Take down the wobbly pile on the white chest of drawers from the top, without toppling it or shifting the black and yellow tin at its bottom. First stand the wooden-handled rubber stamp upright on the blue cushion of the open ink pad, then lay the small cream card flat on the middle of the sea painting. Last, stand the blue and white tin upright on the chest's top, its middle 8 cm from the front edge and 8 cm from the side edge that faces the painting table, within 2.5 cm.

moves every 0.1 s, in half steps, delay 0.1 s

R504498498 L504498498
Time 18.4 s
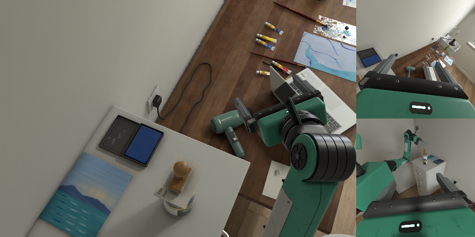C559 R680642420423526442439497579110e768708442 L545660360481546587592478532110e547715269

R504492498 L504492498
R504480498e497482500 L504478498e500478500
R504464498e500466500 L504462498e500464500
R505454497e500456500 L505452497e498454499
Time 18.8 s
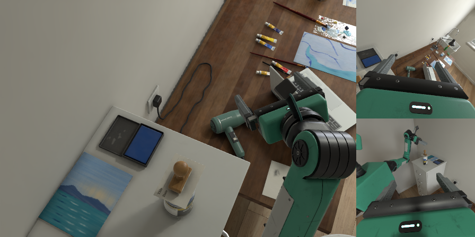C559 R680637420423526442439497579110e768703442 L545655360481546587592478532110e547711269

R505450497e496454502 L505448497e497450500
R504450498e496454502 L504450498e497450500
R503462500e500464500 L503462500e501462498
R503476500e503476497 L503476500e504476498
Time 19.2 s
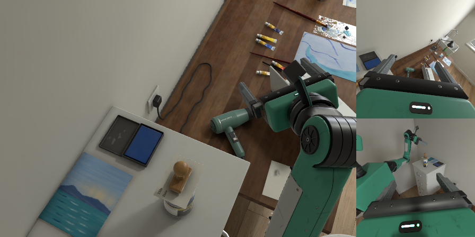C559 R680627420423526442439498579110e768693442 L545645360481546587592478532110e546701269

L504490498
hold
hold
hold
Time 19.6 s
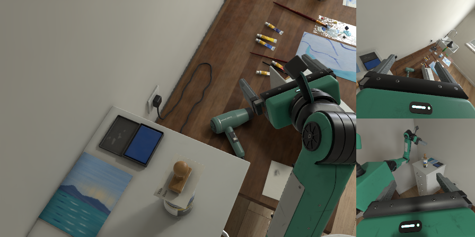C559 R680626420423526442439497579110e768692442 L545644360481546587592478532110e547700269

hold
R505498497 L495506491499492502500
L486516483496482502500
L479524478494474501500
L476530475494468501500
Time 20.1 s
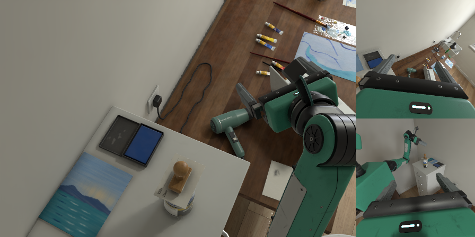C559 R680626420423526442439497579110e768692442 L542647358473548583589480541110e548702268

L473532473493466502500
L473532473490466502500
L473534473492466501500
L473534470493466502500
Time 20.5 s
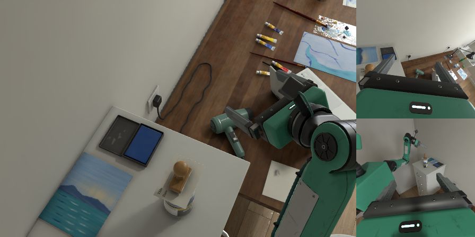C559 R680626420423526442439497579110e768692442 L536655353452552571576483563110e550705266

L474532468493466502500
L474532468492466501500
L474534468492466501500
L474532471493466502500
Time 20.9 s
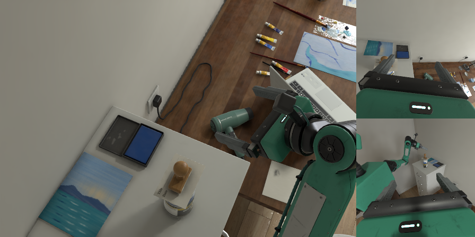C559 R680626420423526442439497579110e768692442 L529663346435555552556488582110e552708263

L474532471493468502500e506492479
L476532470493468502500e507482472
L476532470493466502500e505472468
L476530473492466501500e499464473
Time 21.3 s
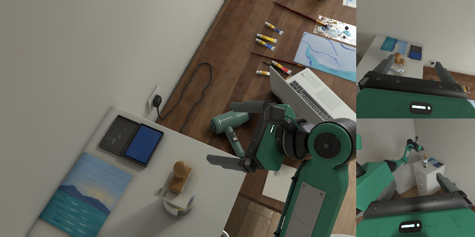C559 R680626420423526442439498579110e768692442 L522671340424556531534493594110e554705257

L478526477492470501500e496462476
L481522479493476502500e498462477
L486518483496480502500e497468485
L490514487497484500500e495476493
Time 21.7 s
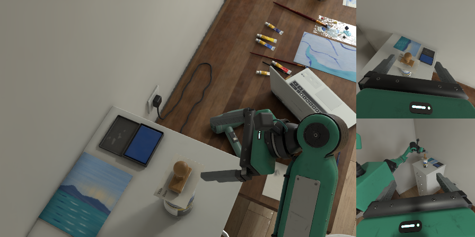C559 R680626420423526442439497579110e768692442 L516677335418557511513499599110e554698253

Le496484499
L503498497
hold
hold
hold
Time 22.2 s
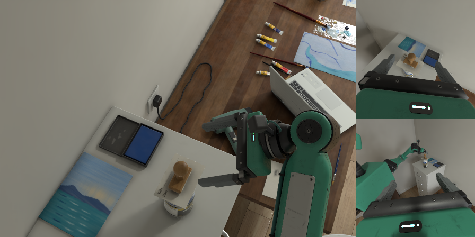C559 R680626420423526442439497579110e768692442 L515679334418557506508500600110e554697252

hold
L505496497
hold
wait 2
L489520494500498500460
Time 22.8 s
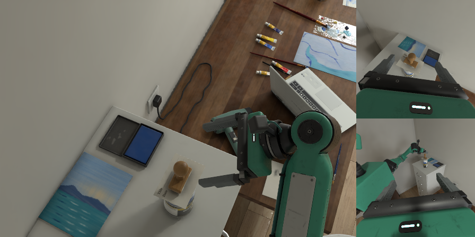C559 R680626420423526442439497579110e768692442 L515679334418557506508500600110e554697252

L472544490
L460550488
L458548491
L460542495
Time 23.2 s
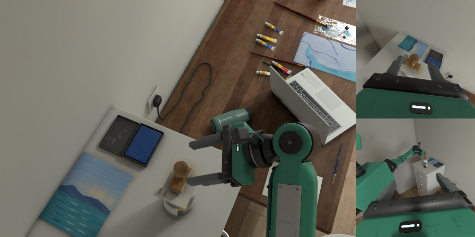C559 R680626420423526442439497579110e768692442 L507689332418557505507500600070e558702248

L466532498
L473522498
R506500499 L480516499
L490508500
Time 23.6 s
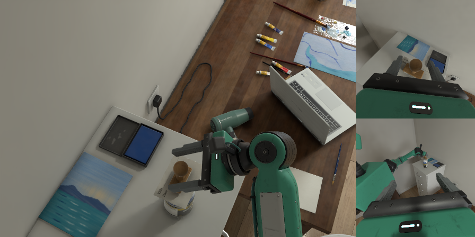C559 R680626420423526442439498579110e769692442 L499696333418557505507500600070e560704247

hold
hold
hold
hold
L504496498500500500460
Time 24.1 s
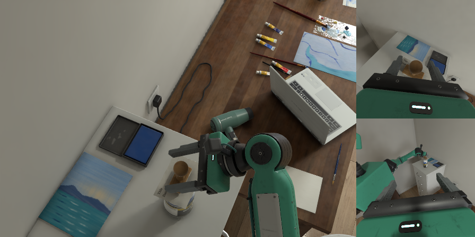C559 R680626420423526442439497579110e769692442 L499696333418557506507500600070e560704247

L504496498500500500460
L504496498500500500460e497490497
L504498498500500500477
hold
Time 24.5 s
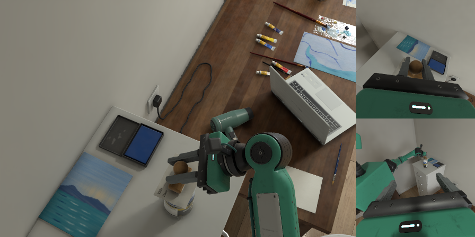C559 R680626420423526442439497579110e769692442 L499696333418557506507500600030e560703246

hold
L503494500
L502474501
L498452506
L489438522500496500500
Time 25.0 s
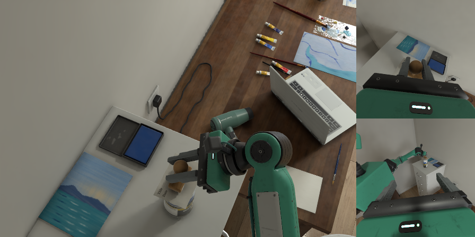C559 R680626420423526442439497579110e769692442 L499692333418557506507500600030e558701248

L480432540499494502500
L465450562499492502500
L455476577502492501500
L454506578502492501500
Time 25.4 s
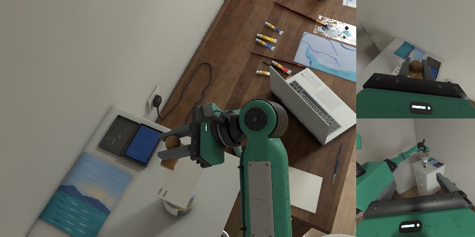C559 R680626420423526442439497579110e769692442 L492681344418557501502501600030e546684260

L456530575502492501500
L463552568502492501500
L469568557500492500500
L473580548501492498500e482440563
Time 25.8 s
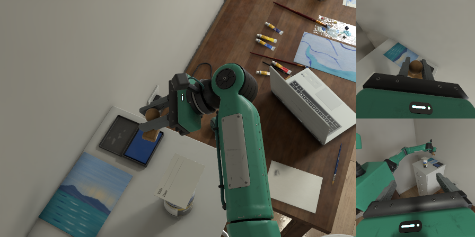C559 R680626420423526442439497579110e769692442 L482690361418556495494500600030e540666273

L480588540501492498500e486450564
L486594530500494500500e490454566
L491592521500494500500e493452569
L495582509501494498500e496456564
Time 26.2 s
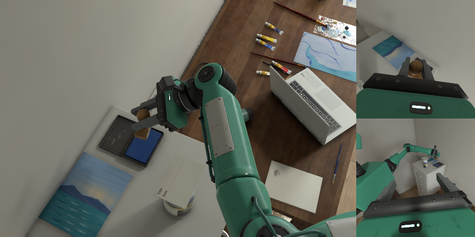C559 R680626420423526442439497579110e769692442 L477710370418556490488501599030e538656287

L500570503501496498500e499460564
L504554498e501468552
L504538498e501484534
L504520498e499498520
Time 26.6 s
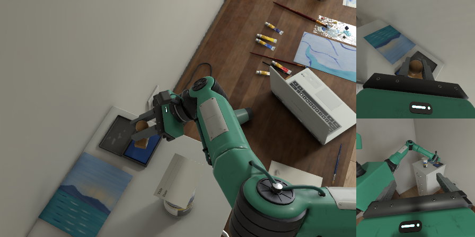C559 R680626420423526442439497579110e769692442 L476724371418556488486500599030e538650297

hold
hold
hold
hold
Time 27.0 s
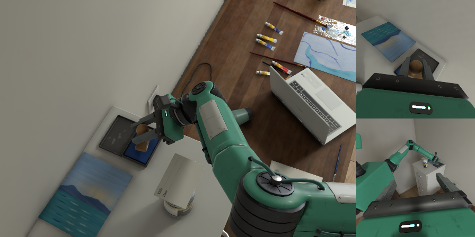C559 R680626420423526442439497579110e769692442 L476726371419557488486500599030e538650297

L504496498
hold
L503494497
hold
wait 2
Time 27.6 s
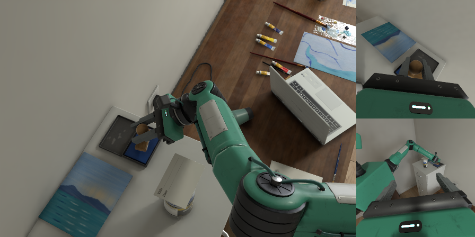C559 R680626420423526442439497579110e769692442 L476726371418557488486500599030e538650297

L504498498
L504502498
L503506500
L502506501
L500506500e502486523
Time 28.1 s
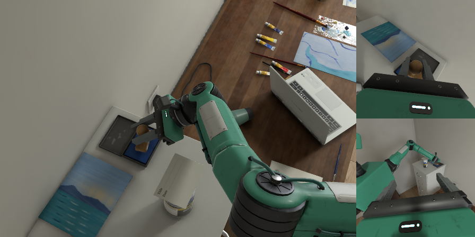C559 R680626420423526442439497579110e769692442 L476727371418557488486500599030e538650298

L501508498e503484528
L503506500e503488525
L504506498e501494521
L504506498
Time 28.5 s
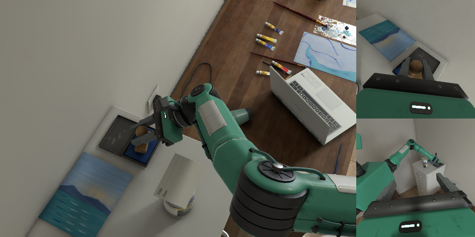C559 R680626420423526442439497579110e769692442 L475730372418557488486500599030e538648301

L504496498
hold
hold
hold
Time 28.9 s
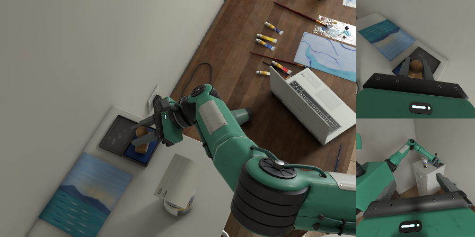C559 R680626420423526442439497579110e769692442 L475730372418557488486500599030e538648302

hold
hold
L503496497500500500540
L503496497500500500540
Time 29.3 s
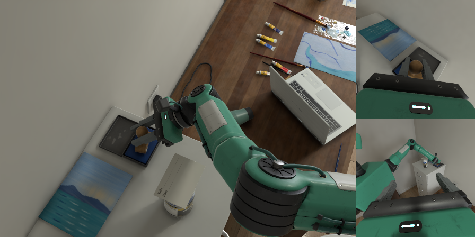C559 R680626420423526442439497579110e769692442 L475730372418557488486500599044e538648301

L504498498500500500540
L504498498500500500535
hold
hold
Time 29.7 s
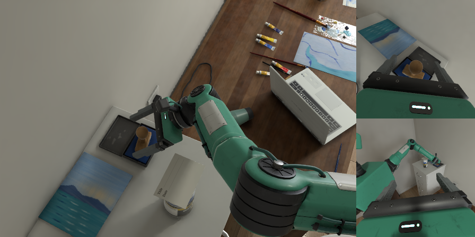C559 R680626420423526442439497579110e769692442 L475730372419557488486500599101e538648301

hold
L510480498
L520458498
L529442493501492498500
L535438485501480496500
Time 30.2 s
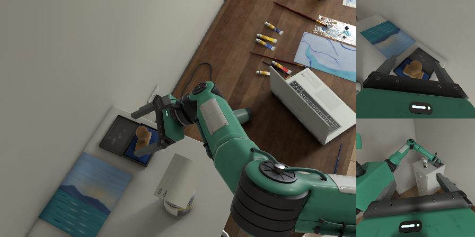C559 R680626420423526442439498579110e769692442 L478724371419557488485500599101e539646298

L535442482501472496500
L532450483502468494500
L532456480502466494500
L535458477501466493500
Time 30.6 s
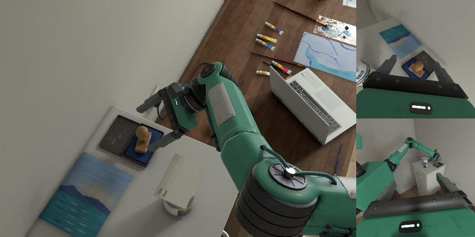C559 R680626420423526442439497579110e769692442 L485713368426561472465499594101e540641299

L536458475504464493500
L536460472505464494500
L537462471502466494500
L538462472502466494500
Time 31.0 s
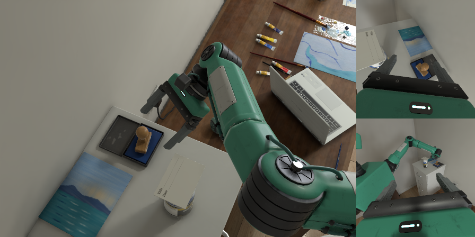C559 R680626420423526442439497579110e769692442 L492705362439566456442500581101e541638299

L540464470505466494500e508478506
L539468468507466495500e511470506
L541472466505466497500e512468502
L544474466505466497500e513468500
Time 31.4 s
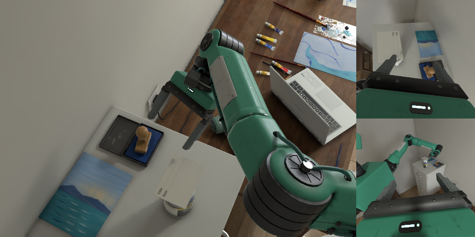C559 R680626420423526442439498579110e769692442 L500698356454570445423500564101e543633297

L541480466505468497500e511472499
L535488469504472495500e511474499
L531498471504480495500e511476499
L528506472504486498500e511478496
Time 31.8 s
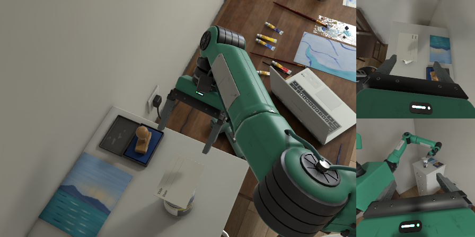C559 R680626420423526442439497579110e769692442 L508695349470573439411500545101e545627295

L522508479503490500500e508482499
L512502489
L505498497
hold
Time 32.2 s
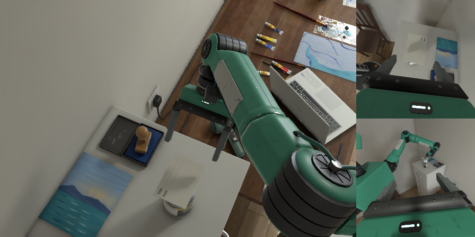C559 R680626420423526442439497579110e769692442 L511696346473575439408500540101e547625293

hold
hold
L498514483e502494504
L494530469e506488502
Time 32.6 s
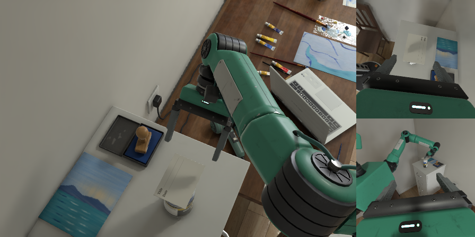C559 R680626420423526442439498579110e769692442 L511697346474574439408500540101e547625293

L492532465499502502500e509484505
L493526471e508484506
L495522475e502494504
L497516482
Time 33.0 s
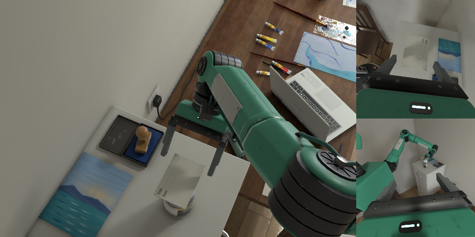C559 R680626420423526442439497579110e769692442 L508704339473574438409500541101e548622293

L500508490
hold
L504498498
hold
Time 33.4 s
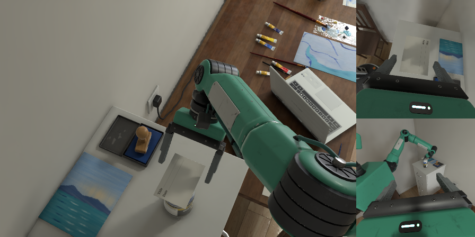C559 R680626420423526442439497579110e769692442 L507706338473574438409500540101e548623292

L504498498500500500467
hold
hold
L503496497
L503492497
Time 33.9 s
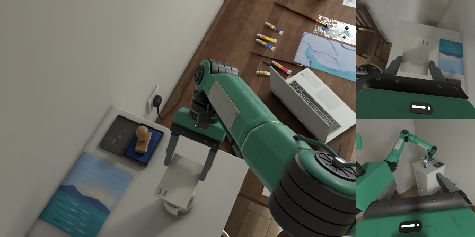C559 R680626420423526442439497579110e769692442 L507706338473574438409500540074e548623292

L500472497
L491450498500502500500
L466436498502510501500
L439434496503516500500
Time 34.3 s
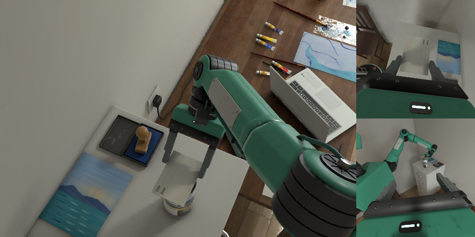C559 R680626420423526442439497579110e769692442 L505699338472574439409500542074e550620290

L413456496501520498500
L397486496500522500500
L393514498502524501500
L399534500503524500500
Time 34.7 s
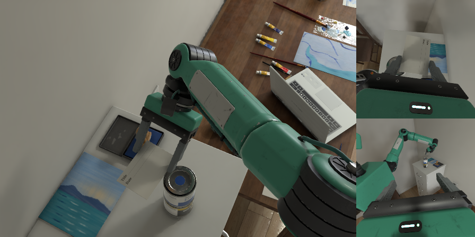C559 R680626420423526442439497579110e769692442 L485692338464575445417500555074e548622291

L408554499503524500500
L418566500503526500500
L429578499503526500500
L440586500504524501500
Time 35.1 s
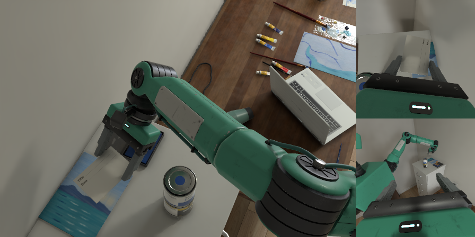C559 R680626420423526442439497579110e769692442 L464706338456577454428501569074e543633295

L453594500503524500500
L467596502503524500500
L482590500503518500500
L490578500503512500500
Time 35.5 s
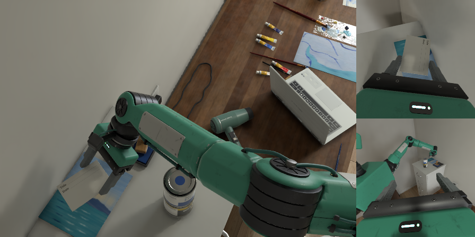C559 R680626420423526442439497579110e769692442 L453726338450578463441500581074e540643299

L498562499501508498500
L504544498
L506522499
hold
